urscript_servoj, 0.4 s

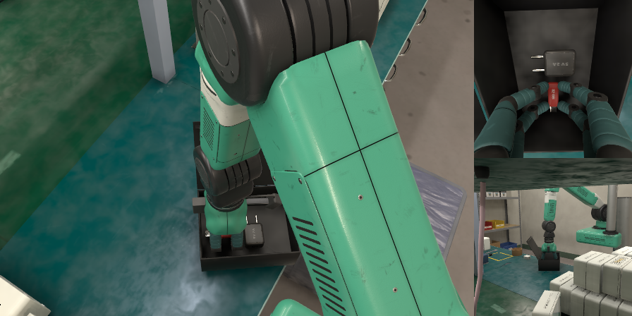R joints -58 49 126 0 5 -157, 261 327 23, 0 0 -100, -82 -58 0, 13, tips 18 -13 146, 18 16 146, -18 15 146, -18 -14 146. Torso joints 803. Camera 10 186 765, 46 23 -86, 51 -86 4
servoj([-1.0184, 0.8543, 2.1925, 0.0031, 0.0949, -2.7405])
rq_move(229)
set_thumb([0.018, -0.013, 0.146])
set_index([0.018, 0.016, 0.146])
set_middle([-0.018, 0.015, 0.146])
set_ring([-0.018, -0.014, 0.146])
set_torso([0.803])

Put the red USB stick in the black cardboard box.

servoj([-1.0160, 0.8683, 2.1895, 0.0047, 0.0841, -2.7443])
rq_move(255)
set_thumb([0.018, -0.004, 0.142])
set_index([0.018, 0.002, 0.141])
set_middle([-0.018, 0.002, 0.141])
set_ring([-0.018, -0.002, 0.141])
